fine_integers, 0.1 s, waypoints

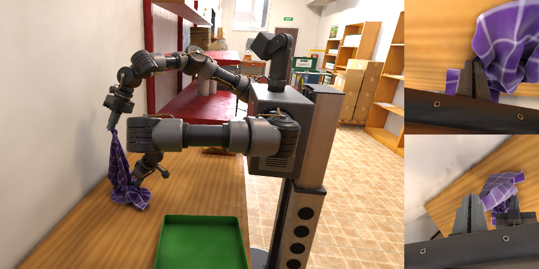R 676 73 1084, 34 23 -91, -35 -87 -35, 2. L 583 67 828, 45 -16 -88, 35 94 0, 2. Base. Camera 224 930 1414, 10 -93 -36, -99 -12 4
67588,7321,108408,-27439,5852,-4133,215,58255,6727,82804,4638,26029,-1168,186,0,0,0

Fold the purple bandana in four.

67553,9095,107478,-27102,5410,-4044,0,57359,10059,82520,4829,26007,-1167,518,4,0,-6
